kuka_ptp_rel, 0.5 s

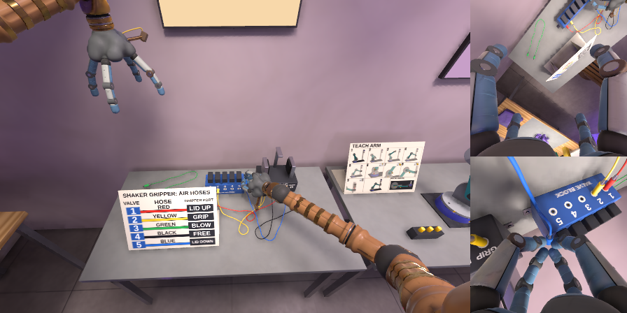R joints 56 43 -102 90 19 -27 19, 809 -97 114, 73 42 -54, 39 40 83, 12, tips 0 -19 178, 17 3 177, 0 13 176, -13 0 175. L joints 46 107 -78 76 -76 105 -56, 765 336 658, 0 0 -100, 0 -100 0, 195, tips 0 110 179, 110 0 179, 0 -110 179, -110 0 179. Torso joints 513. Base. Camera 121 -2 962, 72 -3 -70, -4 -100 0

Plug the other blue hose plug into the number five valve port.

R: PTP_REL {A1 -0.32, A2 -0.59, A3 0.16, A4 -0.68, A5 -0.46, A6 0.35, A7 -0.08}
R: GRIP(8.7)
